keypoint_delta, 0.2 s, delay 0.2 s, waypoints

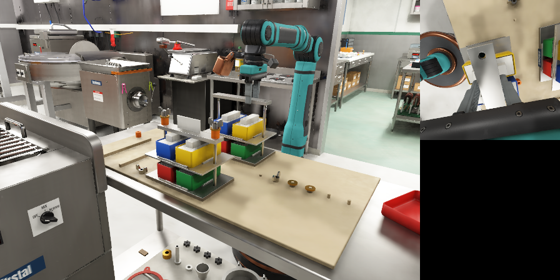R 151 235 1067, -1 100 0, -61 -1 -79, 40. Base. Camera 465, 0 34 94, 100 -1 0

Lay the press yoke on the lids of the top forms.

R499546500497499492509500508 B501500500
